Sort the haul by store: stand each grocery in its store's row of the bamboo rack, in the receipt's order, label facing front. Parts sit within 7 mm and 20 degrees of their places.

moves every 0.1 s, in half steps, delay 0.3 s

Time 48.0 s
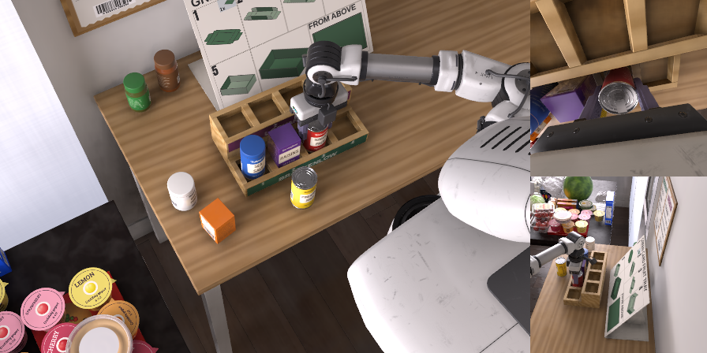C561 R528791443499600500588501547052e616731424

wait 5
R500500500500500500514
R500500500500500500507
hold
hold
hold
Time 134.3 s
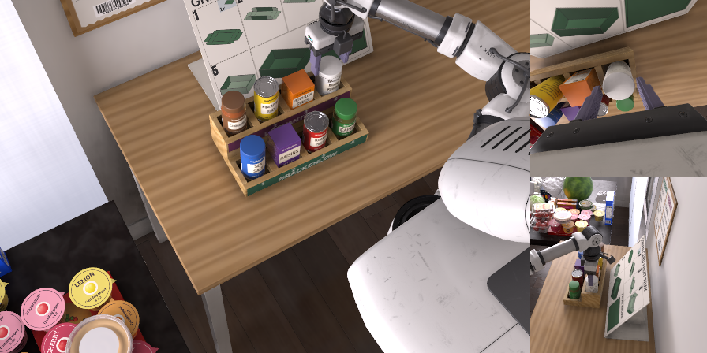C561 R535768471499600500588501548061e612724425

R508480465498468498500
R509486459498464498514
R509490457498462498500e514494488
R507490459498460498506e516476480
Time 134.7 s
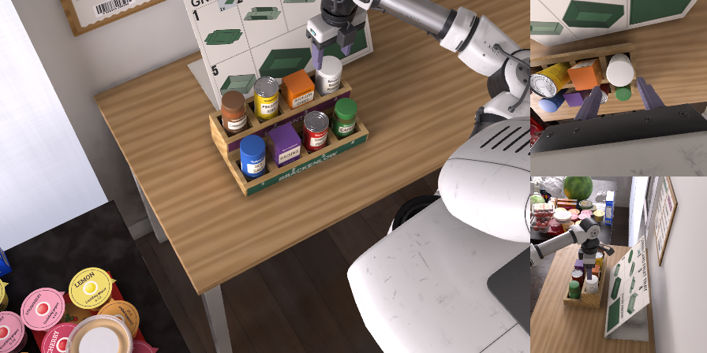C561 R535760467499600499582501557069e611721424

R507488457496460497500e514474480
R508486453496462497505
R508484451496462497500
R508484455498460498503
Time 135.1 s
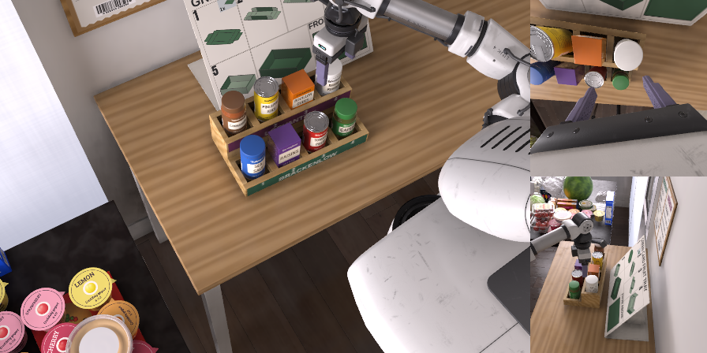C561 R537758459502600499563500577082e615718421

R507488459498460498500
R504492464498462498500
R501496472498462498500e504482489
R498500475499462496503e502474486
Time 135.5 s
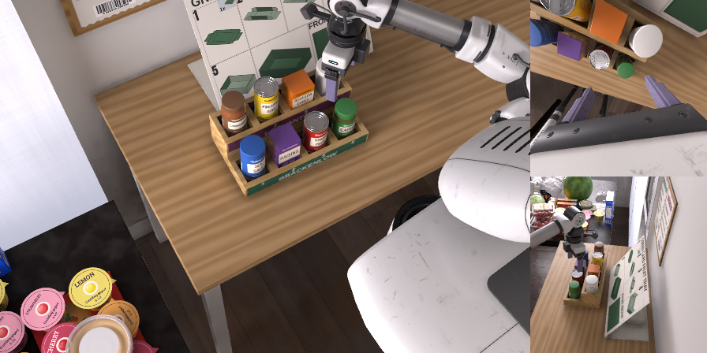C561 R538754449504600498539500592090e618717418

R498502477499462496500e499486494
R498502477498460498500
R497502481500460498500
R497500481501462496503
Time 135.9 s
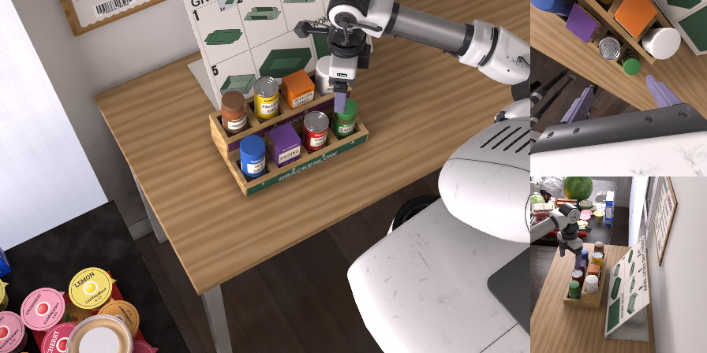C561 R539754443507600499513500599093e619714416

R497500481501462496500e498498502
R495502479500460498500e502478488
R497502479500460498500e502480488
R497500479501462496503
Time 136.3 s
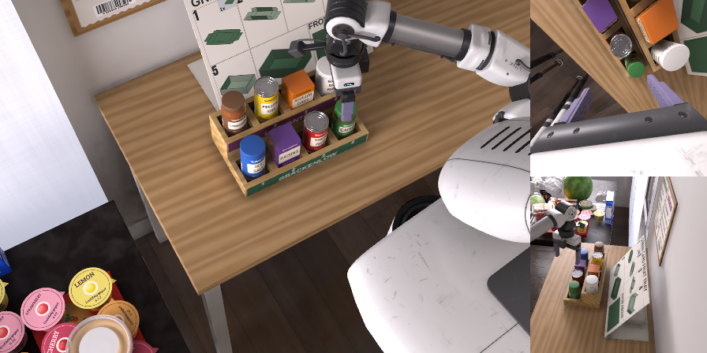C561 R538754439509600501485500599096e619716417

R497500481501462496500
R495502481500462498500
R495502479500462498500
R493502479502460498503
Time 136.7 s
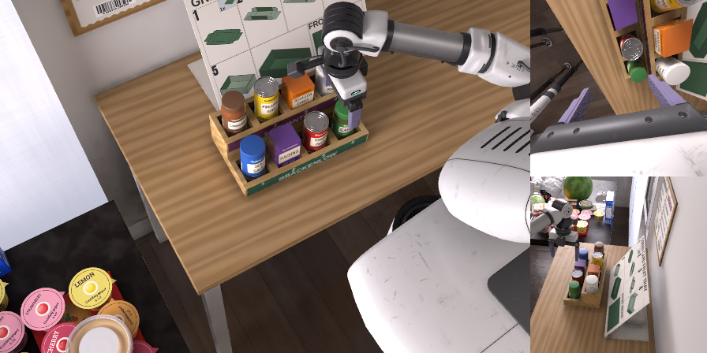C561 R537754435510599504458500591099e619713415

R493502481503460496500e501484492
R495502483503462496500e505474485
R497500481502462498500
R497500481500462498500
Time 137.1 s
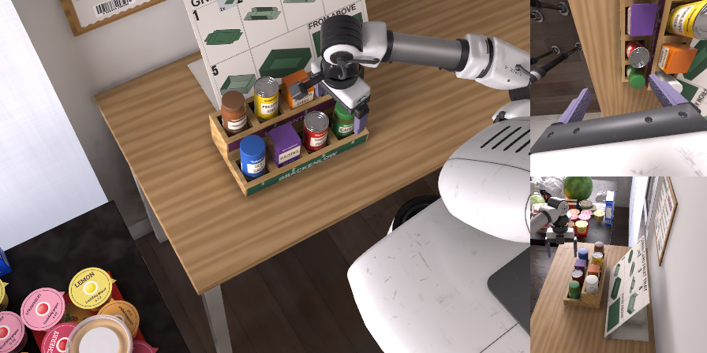C561 R536755431510599509434500575102e619716417

R497502481500462498500
R495502481502462498504
R495500479504460499500e504506499
R495500479504460499505e509484485
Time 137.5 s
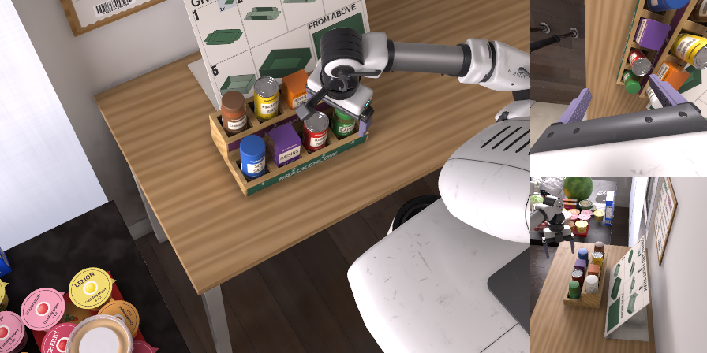C561 R535755427509599513416501555102e619714415

R495500479502462498500e508486487
R495500481502462498500e504504499
R493502481502462500500e503520507
R493500481502462500503e503520507
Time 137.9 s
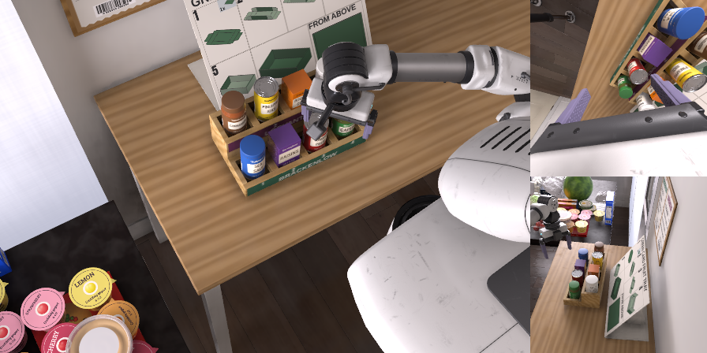C561 R534755422506598517404501529107e620715415

R495500481502466500500e503516505
R497500483502472500500e507500493
R498500489502482500500e509486485
R499498496500492500500e505480485
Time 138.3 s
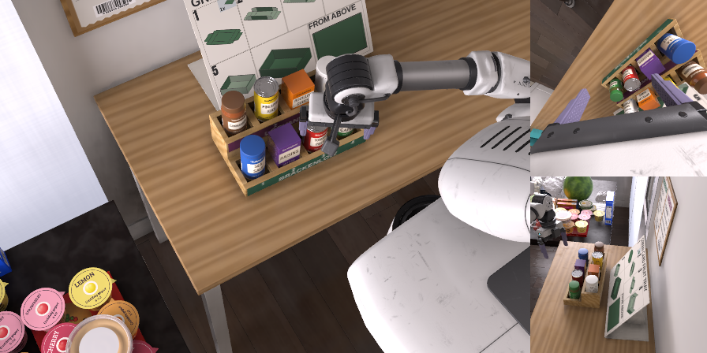C561 R533755418501598520400501503110e621717415

Re501488492
hold
R500502500500500500500
R500500500
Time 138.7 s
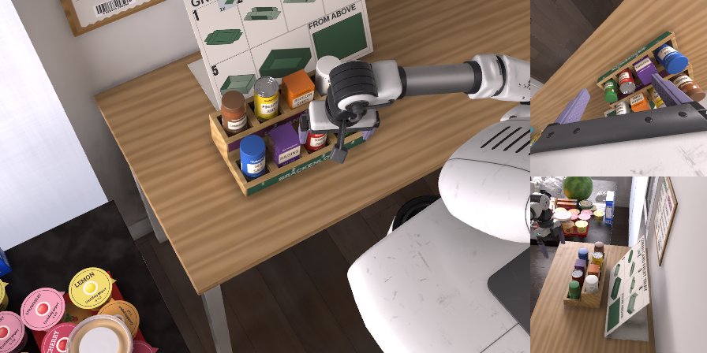C561 R533755416499598521400500491110e622716413

R500500500
hold
hold
hold
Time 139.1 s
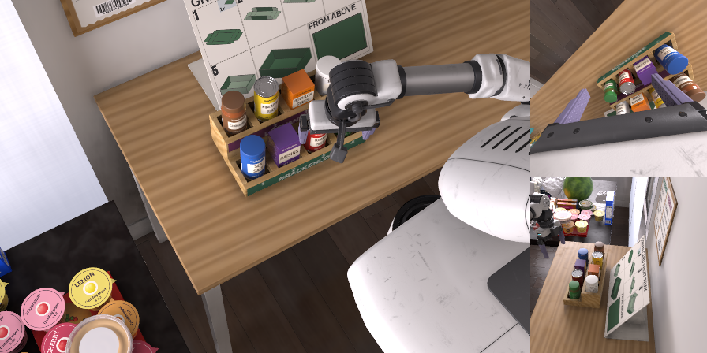C561 R533755416499598521400500491110e622715413

hold
hold
hold
hold
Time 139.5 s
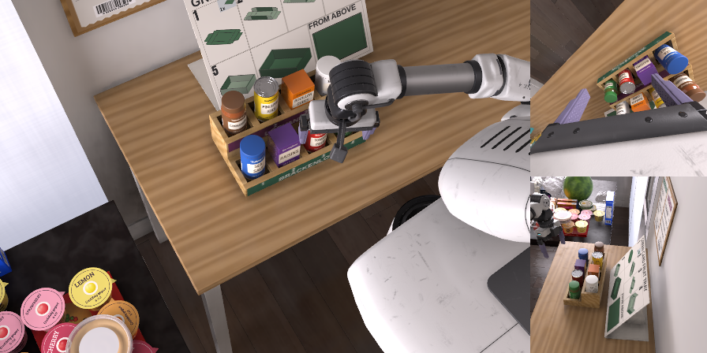C561 R533755416499598521400500491110e622715413

done
